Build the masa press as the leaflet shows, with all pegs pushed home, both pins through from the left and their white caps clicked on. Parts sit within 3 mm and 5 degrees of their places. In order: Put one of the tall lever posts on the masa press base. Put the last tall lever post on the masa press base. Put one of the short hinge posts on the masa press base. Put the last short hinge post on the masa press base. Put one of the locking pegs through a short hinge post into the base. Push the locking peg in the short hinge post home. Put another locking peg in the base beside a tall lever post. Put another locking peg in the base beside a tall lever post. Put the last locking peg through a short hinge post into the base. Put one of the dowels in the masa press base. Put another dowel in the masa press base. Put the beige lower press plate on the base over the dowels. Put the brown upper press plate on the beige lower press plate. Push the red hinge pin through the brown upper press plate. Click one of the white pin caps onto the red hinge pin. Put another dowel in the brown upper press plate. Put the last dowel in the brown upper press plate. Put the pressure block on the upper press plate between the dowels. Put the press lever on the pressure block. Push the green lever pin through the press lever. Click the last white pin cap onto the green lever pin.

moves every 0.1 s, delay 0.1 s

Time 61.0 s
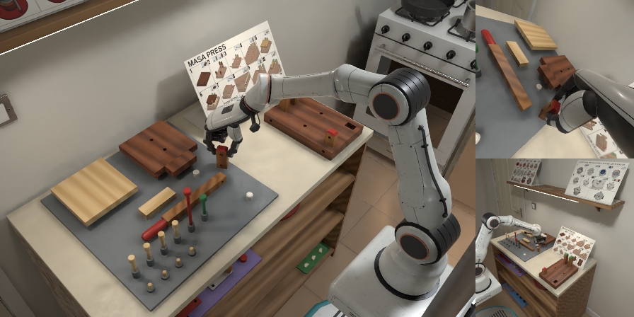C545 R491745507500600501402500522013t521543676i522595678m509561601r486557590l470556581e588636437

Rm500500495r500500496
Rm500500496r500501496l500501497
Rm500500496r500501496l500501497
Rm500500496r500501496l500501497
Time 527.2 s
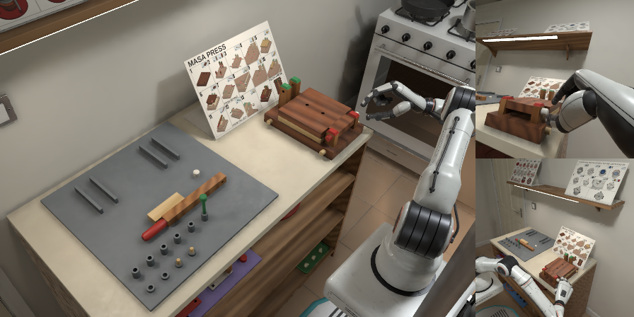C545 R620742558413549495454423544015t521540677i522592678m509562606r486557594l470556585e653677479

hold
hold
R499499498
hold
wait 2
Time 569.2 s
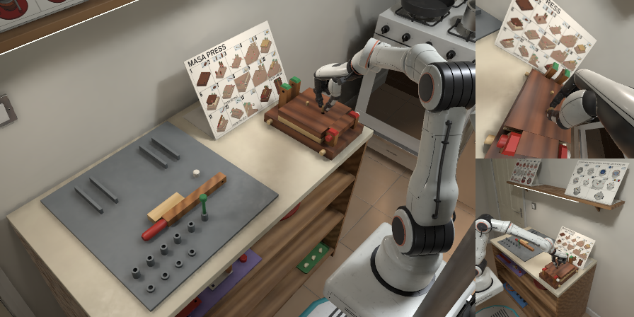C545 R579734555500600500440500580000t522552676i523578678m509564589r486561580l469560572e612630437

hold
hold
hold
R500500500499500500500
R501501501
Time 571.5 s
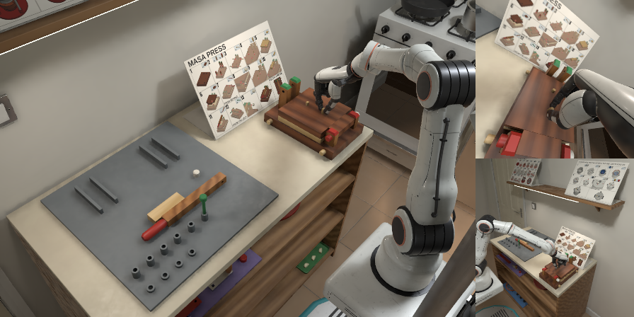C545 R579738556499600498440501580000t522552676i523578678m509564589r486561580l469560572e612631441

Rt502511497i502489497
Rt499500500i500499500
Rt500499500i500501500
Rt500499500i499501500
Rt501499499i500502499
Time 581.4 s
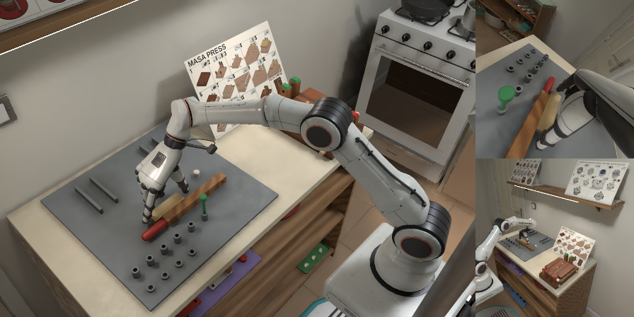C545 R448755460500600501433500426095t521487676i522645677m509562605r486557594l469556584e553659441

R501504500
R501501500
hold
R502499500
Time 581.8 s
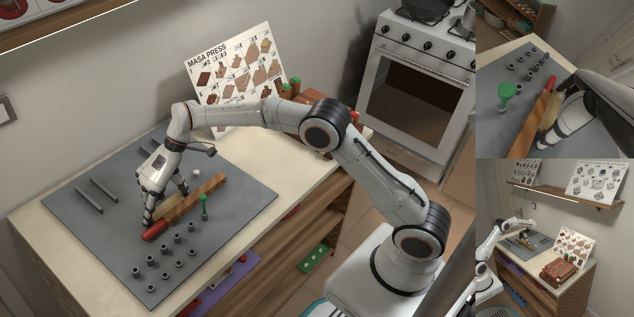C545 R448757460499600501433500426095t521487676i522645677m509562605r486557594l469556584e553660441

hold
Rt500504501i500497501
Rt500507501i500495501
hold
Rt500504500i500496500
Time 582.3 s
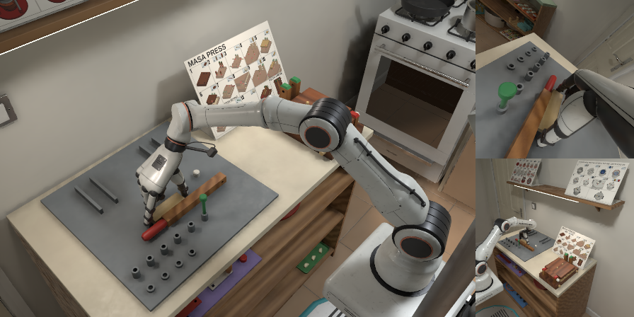C545 R448757460499600501433500426086t522494677i522640678m509562605r486557594l469556584e553660441

Rt500503500i500496500
Rt500503500i500496500
Rt500503500i500496500
Rt500498500i500501500
Rt500506501i500494501m500500499r500500498l501500499
Rt500514502i500487502m500499495r500500496l501500496
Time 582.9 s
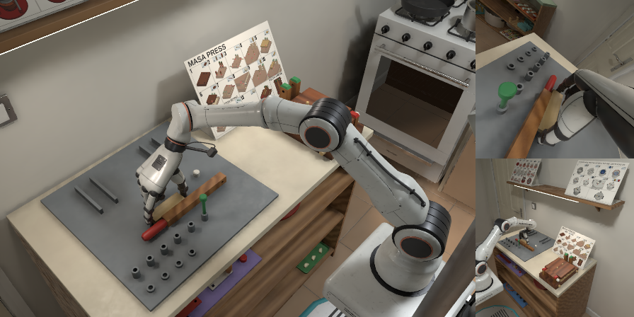C545 R448757460499600501433500426081t522496677i522636678m509562605r486557593l470556584e553660441

Rt500520502i500480502r500500496
Rm500500495r500500496l501501496
Rm500500495r500500496l501501496
Rr500501496
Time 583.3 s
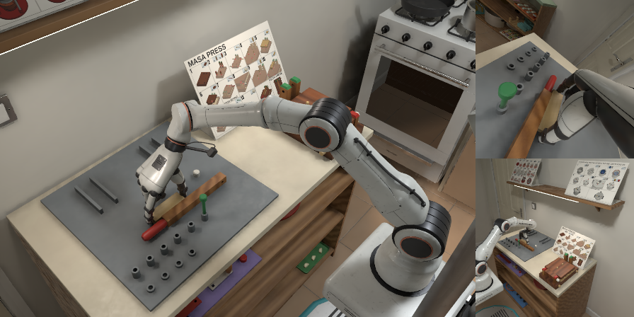C545 R448757460499600501433500426078t521498677i521634679m509562598r486557588l470557579e553660441

Rm500500496r500501496l500501497
Rm500500496r500501496l500501497
hold
Rm500501496r500501496l500501497
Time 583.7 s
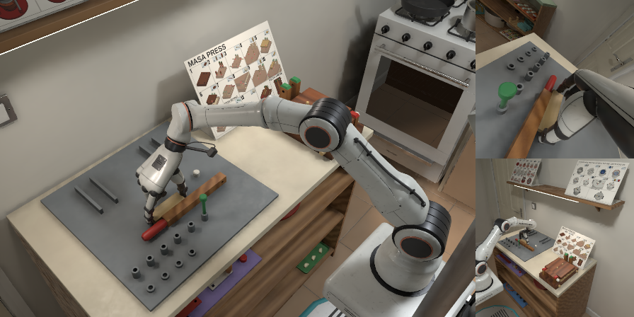C545 R448757460499600501433500426078t521498677i521634679m509561593r486558583l470558575e553660441

hold
hold
R501497500m500502498r499502499l500501499
R500494501
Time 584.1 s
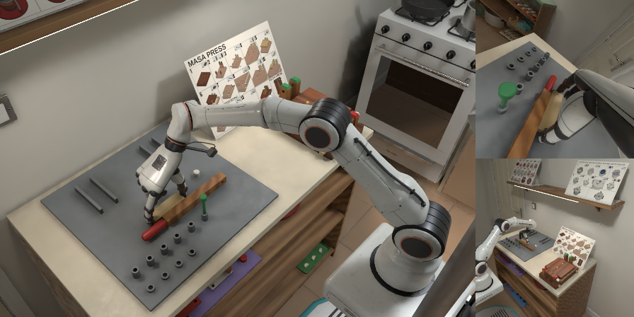C545 R448757460499600501433500426079t521498677i521634679m509563590r486559580l469559573e553660441

R500491501
R500489501r500502499
R501487501
R501486501
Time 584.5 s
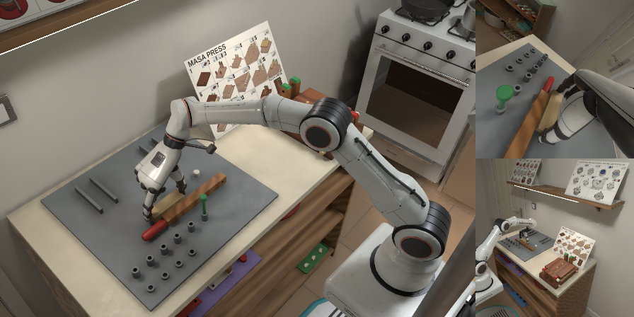C545 R448753460499600501433500426080t521498677i521634679m509564589r486561579l469560572e553659441

R501485501
R501485500
R501487500
R501491500
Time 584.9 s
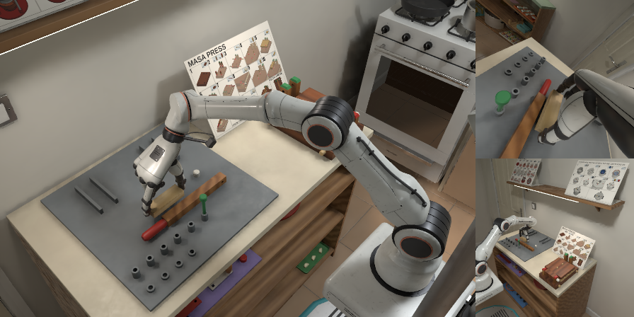C545 R448747460499600501433500426080t521498677i521634679m509564589r486561579l469560572e554658440

R501495500
hold
hold
hold
R502491500
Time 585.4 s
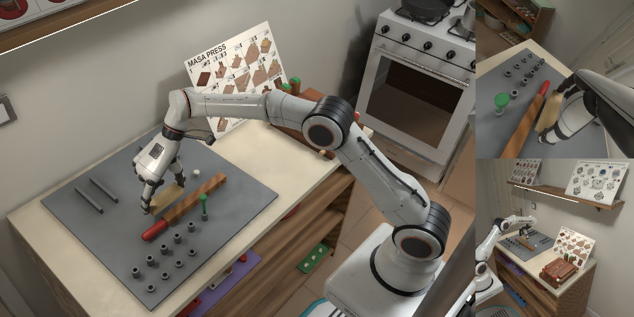C545 R448746460499600501433500426080t521498677i521634679m509564589r486561579l469560572e554658440

R504483500500501500500
R507471502500503501500
R510466504500504500500
R515465509500506499500
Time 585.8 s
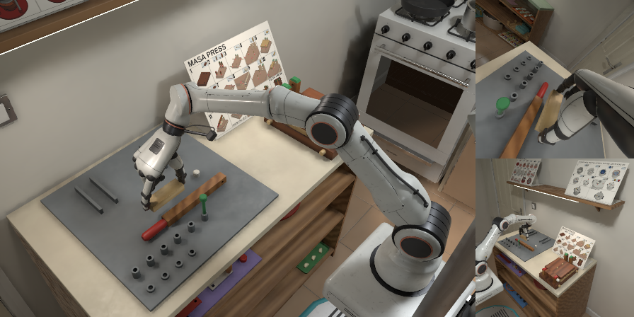C545 R449738461499600501431500428080t521498677i521634679m509564589r486561579l469560572e558653439

R521471513500508499500
R530478518500511498500
R536484521501512497500
R539488524501513497500
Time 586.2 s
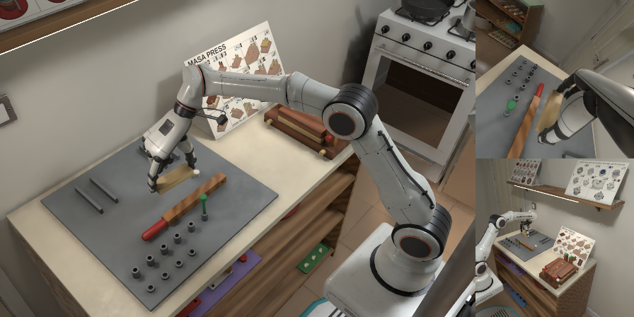C545 R459727467501600501421502438080t521498677i521634679m509564589r486561579l469560572e569644437

R540490524501514497500
R540490523501514496500
R541489524502514496500
R540490524502513496500
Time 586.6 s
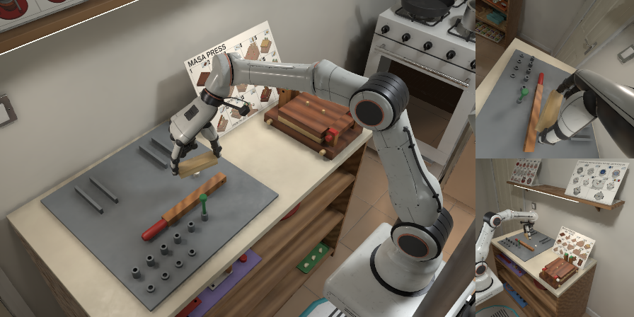C545 R477723478505600502410506456080t521498677i521634679m509564589r486561579l469560572e582636434

R539490524501513496500
R538490525501514496500
R539490526502514497500
R539490525502513497500
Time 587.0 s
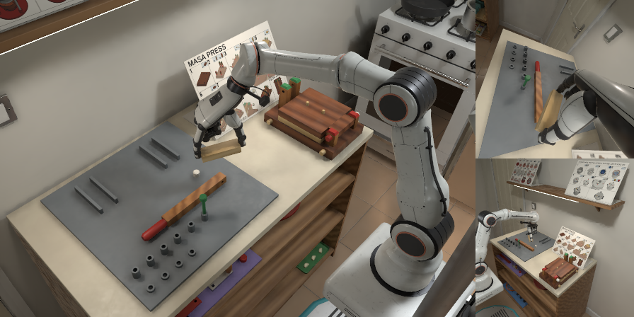C545 R493719488510599502403510476080t521498677i521634679m509564589r486561579l469560572e592631430

R539490525501513496500
R538492526501513497500
R538495527502513498500
R539497528502513499500
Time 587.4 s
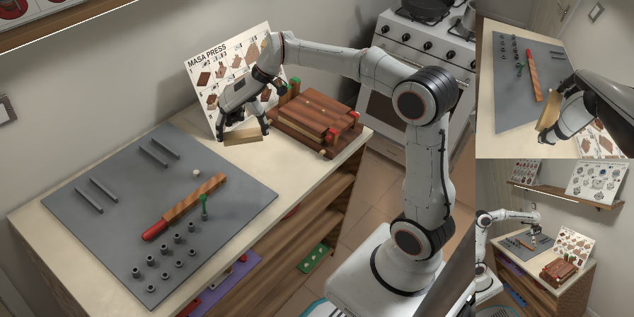C545 R510716500513599501401513496080t521498677i521634679m509564589r486561579l469560572e599629427

R539498529501513500500
R537500530501513501500
R535500531501512501500
R536500531501512501500
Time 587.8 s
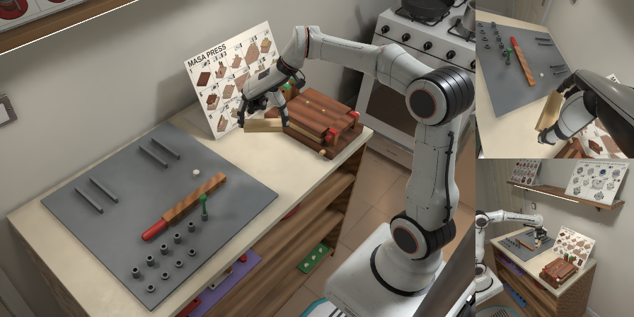C545 R526716512512599499402512516080t521498677i521634679m509564589r486561579l469560572e604628427

R536501530501512501500
R536501529502512501500
R537500530502512501500
R536499530501512501500
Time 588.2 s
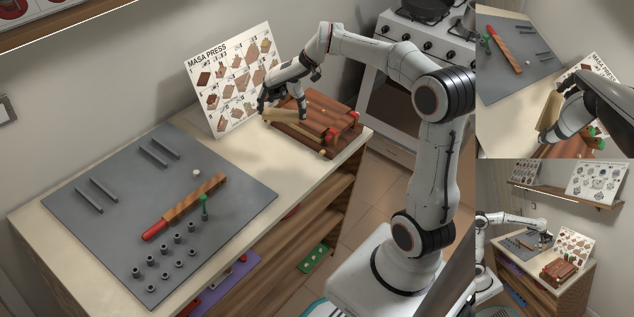C545 R541716526509600498406509534080t521498677i521634679m509564589r486561579l469560572e607628428

R536500531501512501500
R535501531502512501500
R535501530502512501500
R533503530502512502500
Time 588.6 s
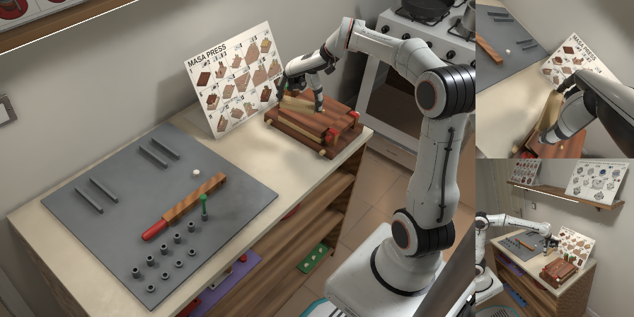C545 R557717539505600498414506551080t521498677i521634679m509564589r486561579l469560572e609629432

R532506530502511502500
R528512531502510501500
R523516530502508501500
R517521527502506501500
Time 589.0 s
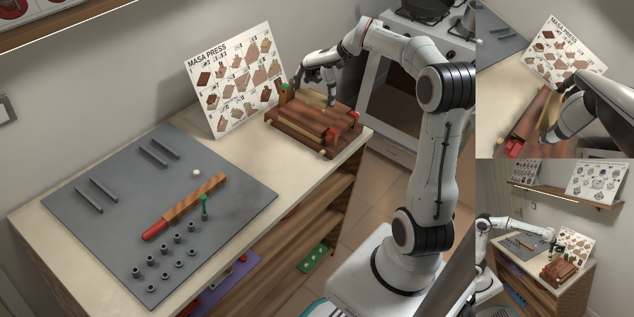C545 R569721553502600498423503564080t521498677i521634679m509564589r486561579l469560572e611631440

R512523521502504501500
R506522512501502501500
R502518504501501500500
R500510499
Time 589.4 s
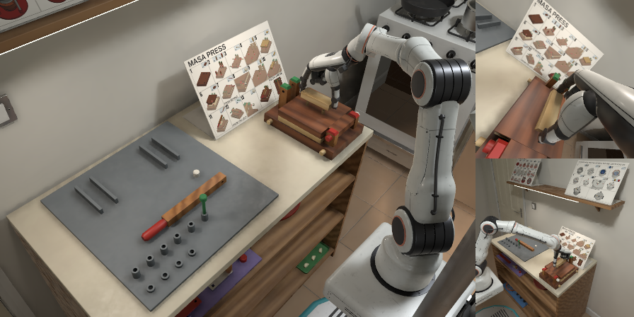C545 R574730561500600498427501568080t521498677i521634679m509564589r486561579l469560572e611634447

hold
hold
hold
hold
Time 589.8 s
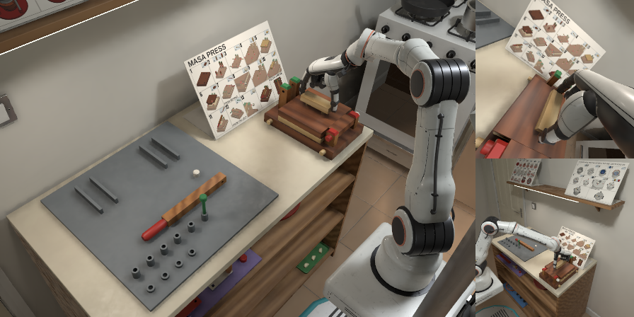C545 R574732561500600499427501568080t521498677i521634679m509564589r486561579l469560572e611634446

hold
hold
R499499498
hold
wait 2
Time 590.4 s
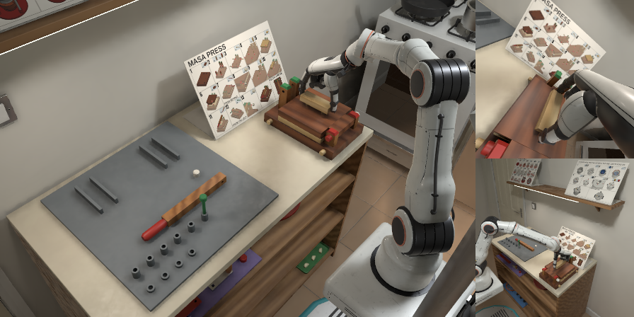C545 R573732561501600499427501568080t521498677i521634679m509564589r486561579l469560572e611634446

R500499500
R499500501
R499501501501501501500
R500501500
hold
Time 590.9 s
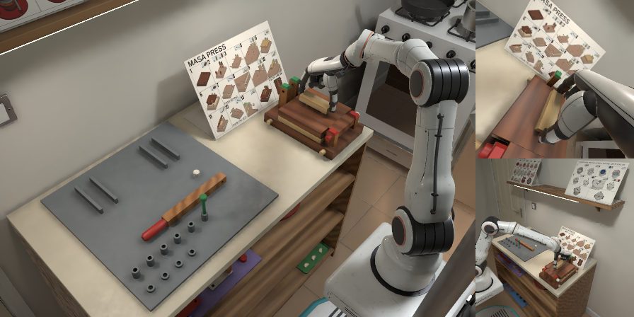C545 R573733562500600500428500569080t521498677i521634679m509564589r486561579l469560572e611634446

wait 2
R500500499
R500500498
R500501498
R500500499500499500500
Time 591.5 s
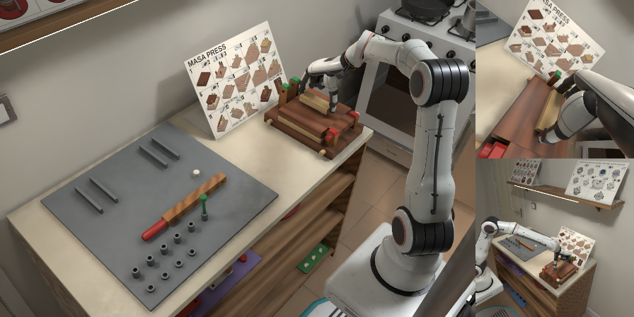C545 R573733561500600500428500569080t521498677i521634679m509564589r486561579l469560572e611634446

R500501499
R500501499
R500502499
R500501499
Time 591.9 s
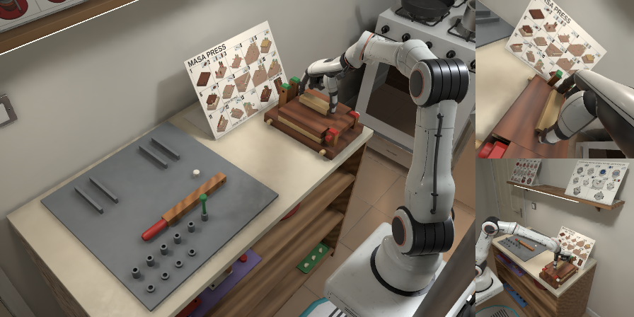C545 R573734561500600500427500568080t521498677i521634679m509564589r486561579l469560572e611634447

R500501499
R500501499
hold
hold
